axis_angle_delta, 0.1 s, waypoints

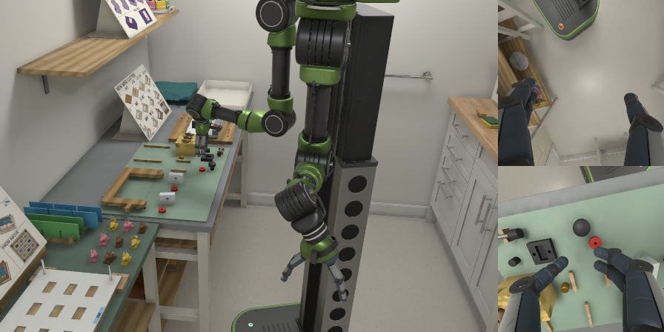R 312 -470 88, 1 3 -100, 37 93 3, 37, tips 0 -28 145, 12 27 146, -12 26 146. L 137 487 168, 0 -6 -100, -78 62 -4, 126, tips 0 75 145, 12 -74 147, -12 -74 147. Base. Camera 482 1324 949, -18 -87 -46, -98 19 3

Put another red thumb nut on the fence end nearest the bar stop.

right position: 0.8 3.1 -1.8; rotation: 0.03 -0.09 1.00 4.7; gripper: 3.7; thumb: 0.0 0.2 -0.1; index: 0.0 0.0 0.0; middle: 0.0 0.0 0.0
left position: 0.0 0.0 0.0; rotation: -0.94 -0.33 0.03 0.1
base: 0.0 0.0 0.0
